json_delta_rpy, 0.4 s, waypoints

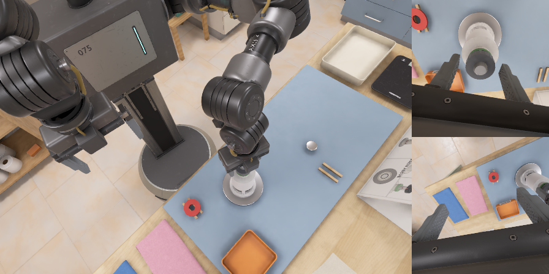R 441 -124 429, 0 0 -100, 0 100 0, 110. L 563 109 214, 0 1 -100, 17 98 1, 64. Base. Camera 737 -41 840, -44 17 -88, 57 81 -12

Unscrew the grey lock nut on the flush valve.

{"left": {"position": {"x": -0.4, "y": 0.4, "z": 0.5}, "rotation": {"roll": 0.0, "pitch": 0.0, "yaw": -25.6}}}
